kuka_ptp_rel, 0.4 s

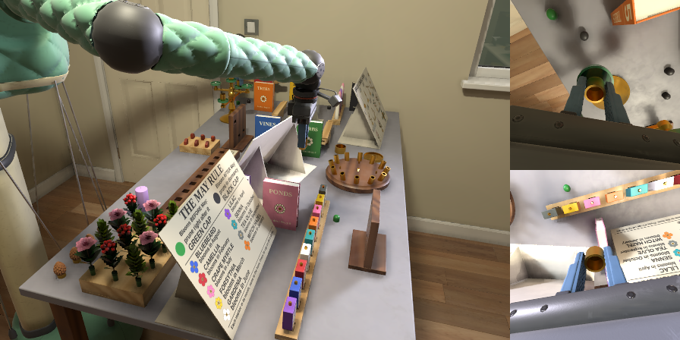R joints 71 70 -87 94 -98 75 -115, 748 -572 297, 0 0 -100, -65 -76 0, 27. L joints 60 35 -64 46 67 -79 -158, 979 499 167, 0 0 -100, 26 -97 0, 27. Torso joints 936. Base. Camera 208 -1458 750, 36 81 -47, 92 -40 0

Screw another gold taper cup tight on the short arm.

R: GRIP(16.6)
L: PTP_REL {A1 -1.26, A2 -0.70, A3 3.64, A4 -0.25, A5 -2.77, A6 -1.16, A7 34.29}
L: GRIP(41.6)
